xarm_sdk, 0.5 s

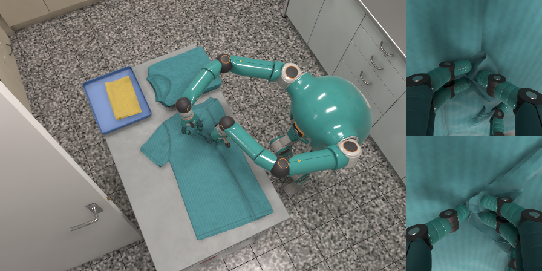R 612 -259 24, -10 18 -98, -99 4 11, 14, tips 0 -16 144, 12 15 146, -12 15 146. L 540 -165 33, 13 -18 -98, 99 -3 14, 6, tips 0 11 143, 12 -11 145, -12 -12 145. Base. Camera 936 476 1794, -18 -36 -92, -88 47 -1
right.set_servo_cartesian([612.3, -259.3, 24.3, 173.8, 10.2, -93.4])
right.set_gripper_position(94)
right.move_thumb(0.0, -15.6, 144.4)
right.move_index(11.5, 15.4, 145.7)
right.move_middle(-11.5, 15.4, 145.7)
left.set_servo_cartesian([540.1, -165.1, 33.3, 171.9, 9.9, 87.1])
left.set_gripper_position(39)
left.move_thumb(0.0, 11.1, 143.3)
left.move_index(11.5, -11.5, 145.2)
left.move_middle(-11.5, -12.2, 145.0)
base.move(0.0, 0.0, 0.0)

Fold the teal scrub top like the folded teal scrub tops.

right.set_servo_cartesian([611.7, -259.6, 24.2, 173.8, 10.2, -93.3])
right.set_gripper_position(0)
right.move_thumb(0.0, 2.0, 137.9)
right.move_index(11.5, 0.5, 141.3)
right.move_middle(-11.5, 0.7, 141.6)
left.set_servo_cartesian([541.0, -165.9, 34.3, 171.9, 9.9, 87.1])
left.set_gripper_position(0)
left.move_thumb(0.0, -3.7, 137.7)
left.move_index(11.5, 1.4, 141.1)
left.move_middle(-11.5, 0.2, 141.1)
